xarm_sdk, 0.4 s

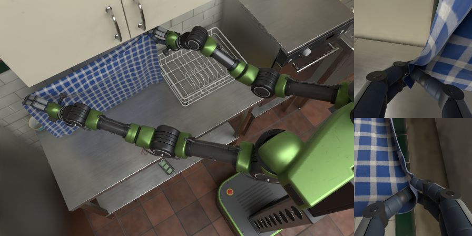R 829 284 1354, 81 59 3, -3 -2 100, 0, tips 0 -4 146, 12 5 147, -12 5 148. L 780 857 1352, 72 65 22, 17 15 -97, 0, tips 0 5 145, 12 -2 147, -12 -4 147. Camera 12 596 2360, 36 -19 -91, -51 -86 -3
right.set_servo_cartesian([828.7, 283.6, 1354.3, 88.0, 0.0, 126.2])
right.set_gripper_position(0)
right.move_thumb(0.0, -4.1, 145.7)
right.move_index(11.5, 4.7, 147.4)
right.move_middle(-11.5, 4.7, 147.6)
left.set_servo_cartesian([780.4, 857.0, 1352.4, -77.1, -0.1, -47.9])
left.set_gripper_position(0)
left.move_thumb(0.0, 4.6, 145.4)
left.move_index(11.5, -2.3, 146.7)
left.move_middle(-11.5, -4.0, 146.7)

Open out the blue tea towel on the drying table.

right.set_servo_cartesian([830.8, 282.6, 1355.2, 88.0, 0.0, 126.1])
right.move_thumb(0.0, 19.0, 132.2)
right.move_index(11.5, -14.4, 137.3)
right.move_middle(-11.5, -14.5, 137.3)
left.set_servo_cartesian([781.7, 857.3, 1352.6, -77.1, 0.1, -48.1])
left.move_thumb(0.0, -17.6, 132.3)
left.move_index(11.5, 14.7, 137.8)
left.move_middle(-11.5, 13.8, 137.4)
